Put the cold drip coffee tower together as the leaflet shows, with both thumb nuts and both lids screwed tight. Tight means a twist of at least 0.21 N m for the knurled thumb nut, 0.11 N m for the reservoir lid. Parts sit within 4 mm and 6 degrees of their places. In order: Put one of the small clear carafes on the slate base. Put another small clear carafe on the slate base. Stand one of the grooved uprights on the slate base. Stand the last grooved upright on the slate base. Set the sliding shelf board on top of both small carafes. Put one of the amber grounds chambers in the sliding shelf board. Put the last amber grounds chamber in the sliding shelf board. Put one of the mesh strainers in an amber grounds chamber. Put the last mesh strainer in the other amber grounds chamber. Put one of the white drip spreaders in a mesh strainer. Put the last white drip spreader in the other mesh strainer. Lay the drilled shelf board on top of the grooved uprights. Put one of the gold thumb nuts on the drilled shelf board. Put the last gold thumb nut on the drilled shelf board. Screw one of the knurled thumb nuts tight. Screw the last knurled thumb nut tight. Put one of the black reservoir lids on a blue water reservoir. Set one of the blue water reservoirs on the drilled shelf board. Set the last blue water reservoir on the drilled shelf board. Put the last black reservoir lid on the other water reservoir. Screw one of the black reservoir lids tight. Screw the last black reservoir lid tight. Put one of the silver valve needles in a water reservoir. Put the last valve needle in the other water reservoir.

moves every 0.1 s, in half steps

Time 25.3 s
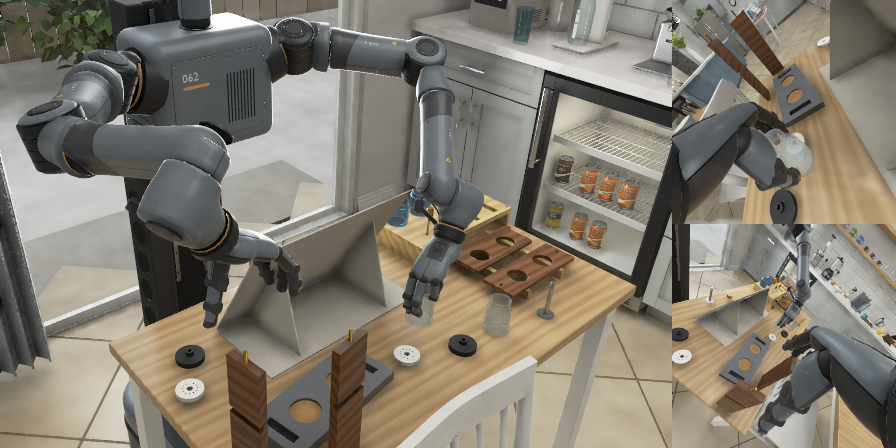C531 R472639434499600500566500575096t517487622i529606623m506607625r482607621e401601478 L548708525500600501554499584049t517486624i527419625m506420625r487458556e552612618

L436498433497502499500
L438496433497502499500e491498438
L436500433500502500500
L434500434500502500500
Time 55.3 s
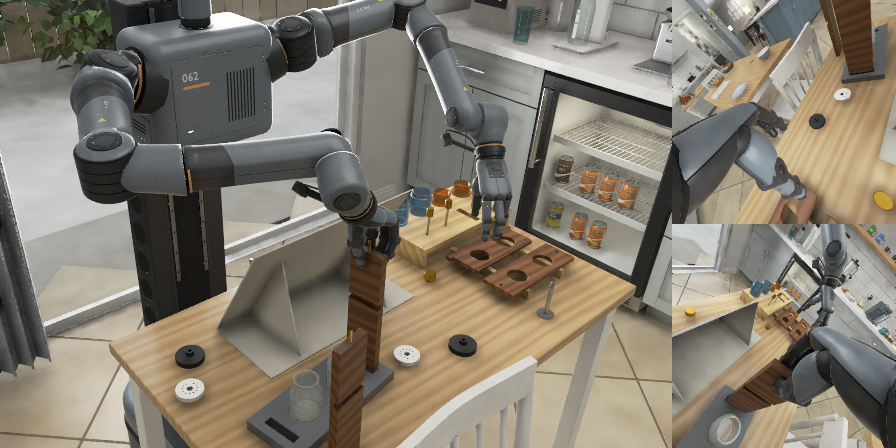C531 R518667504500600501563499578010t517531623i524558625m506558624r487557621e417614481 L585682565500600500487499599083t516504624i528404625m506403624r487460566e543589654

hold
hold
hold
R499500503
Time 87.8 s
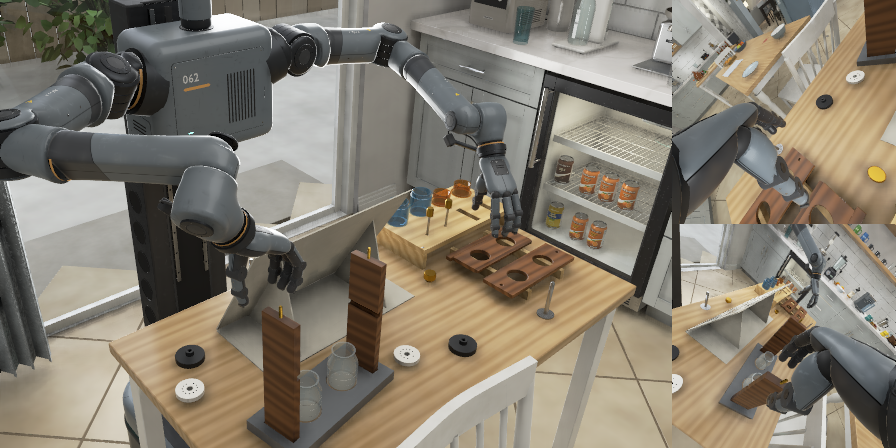C531 R473653460500600500569500573052t517512624i527581624m506581625r484581621e382605479 L592687579498600503468497595096t517511623i529396624m506395625r482395621e535617670

R419504488500518500500 L532522567504474501500
R421510487500518500500 L533526569505474502500
R425516490500518500500 L533526569505474502500
R427524492501520502500 L533528569504476501500
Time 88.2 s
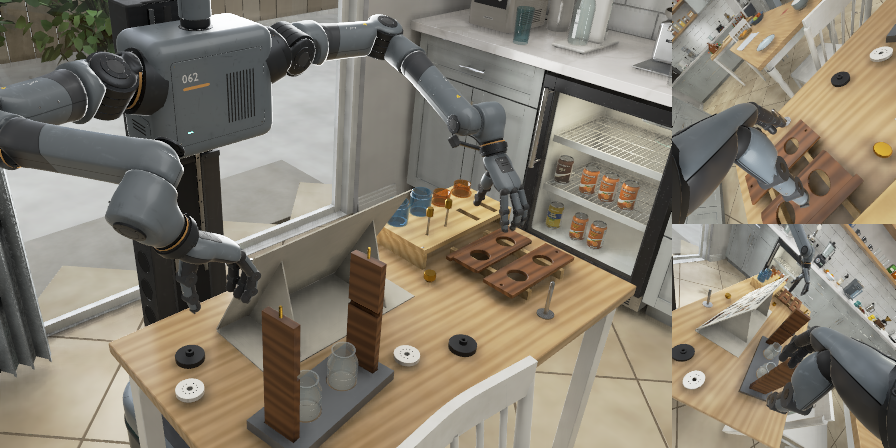C531 R456656457500600500578500562052t517512624i527581624m506581625r484581621e366601485 L599693594496600506450493587096t517511623i529396624m506395625r482395621e532613674

R431534497501520502500 L533530569504476501500
R436544499500518500500 L531532565504476501500
R443550501500516500500 L526542555503480501500
R452550502500516500500 L519554542503486501500
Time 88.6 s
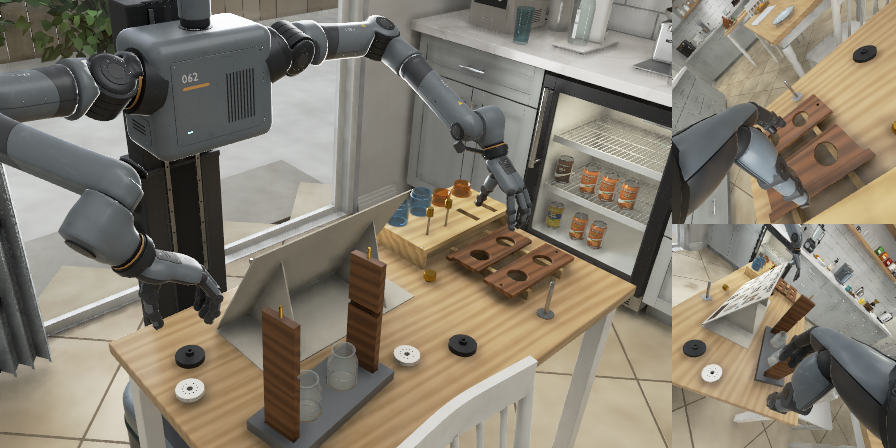C531 R443666457500600500586500551052t517512624i527581624m506581625r484581621e355596491 L604701607494600507437491577096t517511623i529396624m506395625r482395621e530615676

R459546504500514500500 L511558526503492501500
R461542503500512500500 L507556513502496499500
R465534502500510500500 L501550504
R468528501500510500500 L497544499
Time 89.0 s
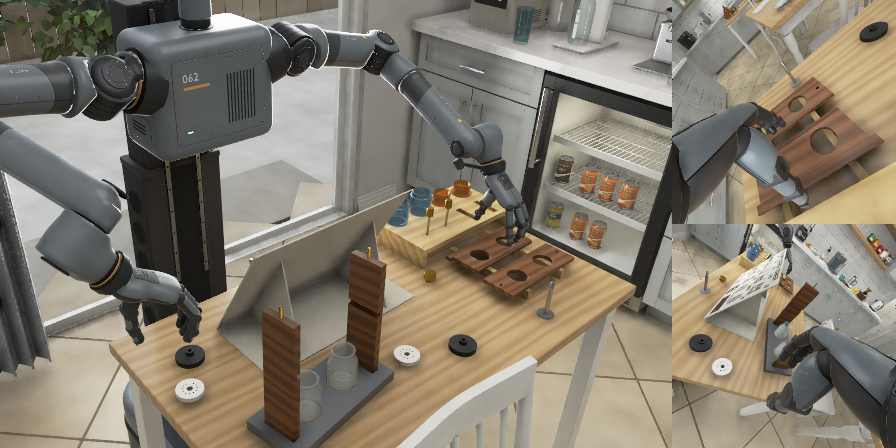C531 R435674458500600500590500543052t517512624i527581624m506581625r484581621e351594495 L605713610493599508435490576096t517511623i529396624m506395625r482395621e530623674

R475522500501508502500 L497534497
R481520500501506502500 L498528501
R487514500500504500500 L500520500
R491508499 L500514500
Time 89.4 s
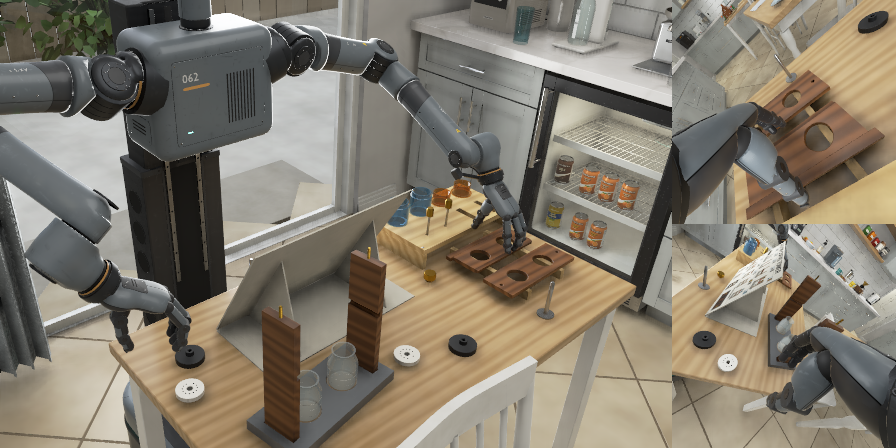C531 R431678458500600500592500539052t517512624i527581624m506581625r484581621e349593497 L605718610493599508435490576096t517511623i529396624m506395625r482395621e529628673

R496504499500502500500
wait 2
Lr500501500
Lt500498500i500501500m500501500r500502500
L501498497t500493502i500504501m500502500
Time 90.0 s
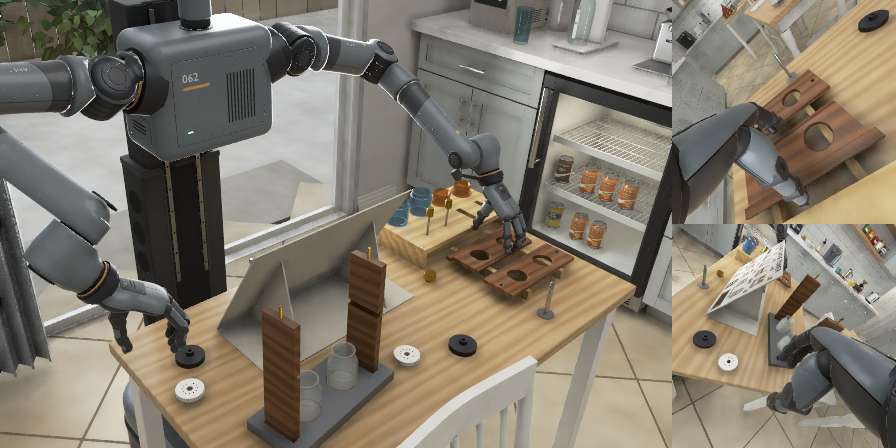C531 R430678458500600500592500538052t517512624i527581624m506581625r484581621e349592497 L605719610493599508435490576096t517510623i529396624m506395625r482396621e529629673

L503500497t500496501i500502501m500502500
L503500497t500501500i500499500m500501500
L501502497i500499500
L500504500
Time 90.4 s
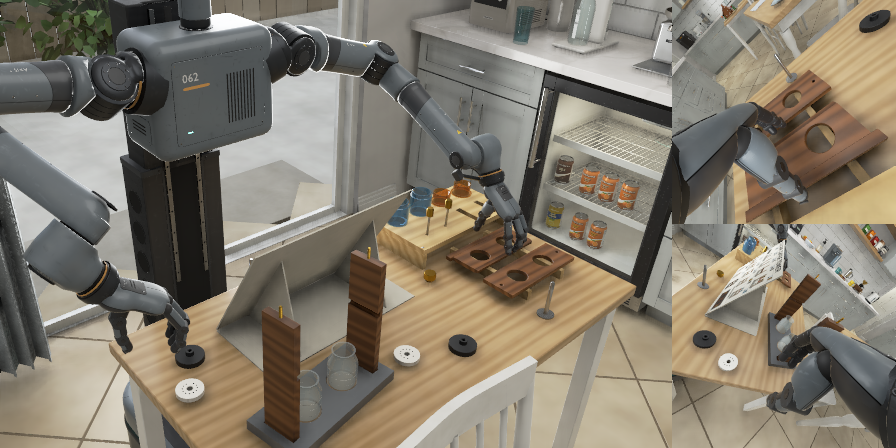C531 R430678458500600500592500539052t517512624i527581624m506581625r484581621e349592497 L606719609493599508435490576095t517508623i529397625m506397624r482397621e530629672

R498500501 L500508500
L500510500
L498512501
L498512501
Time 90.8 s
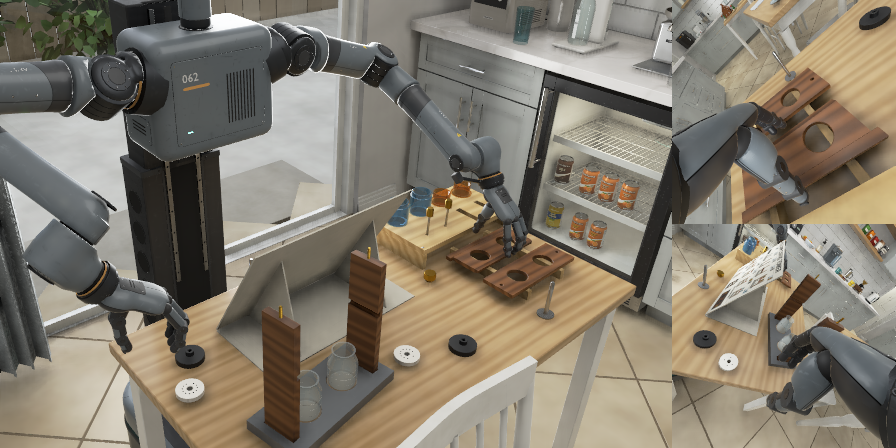C531 R430678458500600500592500539052t517512624i527581624m506581625r484581621e349592497 L606721609493599508435490576095t517509623i529398625m506397624r482397621e530631672

L500510500
L502510499
L500512500
L500512500
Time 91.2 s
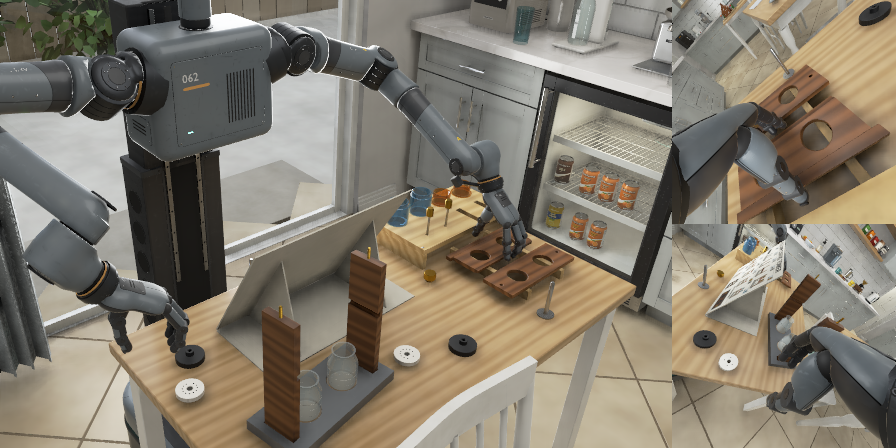C531 R430678458500600500592500539052t517512624i527581624m506581625r484581621e349592497 L606723609493599508435490576095t517509623i529398625m506397624r482397621e530633671

L501512502
L501510502
L498508501
L500504500
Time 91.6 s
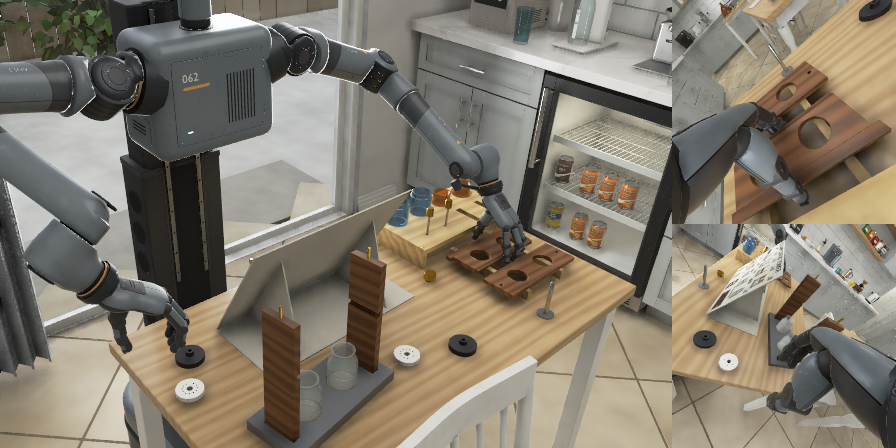C531 R430678458500600500592500539052t517512624i527581624m506581625r484581621e349592497 L606726609493599508435490576095t517509623i529398625m506397624r482397621e529634670

L501502502
hold
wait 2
L500502500
L498504501
